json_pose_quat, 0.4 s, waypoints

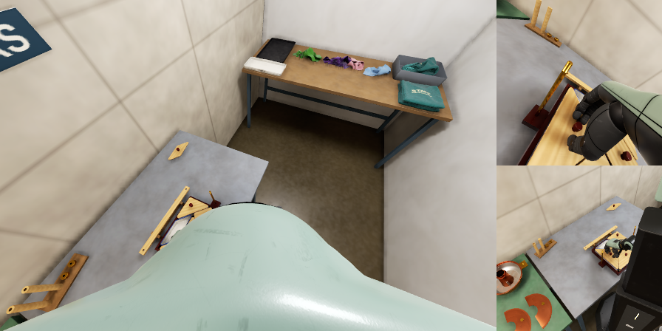R 181 265 890, 1 3 -100, 47 88 3, 32, tips 20 30 147, 31 81 150, 8 81 150, -13 49 77. Base. Camera 99 -1 1687, 54 -1 -84, -1 -100 0
{"arm": {"position": [0.181, 0.265, 0.890], "rotation": [0.001, -0.241, -0.970, -0.017], "gripper": 0.032, "thumb": [0.020, 0.030, 0.147], "index": [0.031, 0.081, 0.150], "middle": [0.008, 0.081, 0.150], "ring": [-0.013, 0.049, 0.077]}, "base": [0.000, 0.000, 0.000]}

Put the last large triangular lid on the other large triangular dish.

{"arm": {"position": [0.181, 0.264, 0.887], "rotation": [0.000, -0.241, -0.970, -0.017], "gripper": 0.037, "thumb": [0.020, 0.026, 0.150], "middle": [0.009, 0.081, 0.150], "ring": [-0.013, 0.048, 0.079]}, "base": [0.000, 0.000, -0.001]}
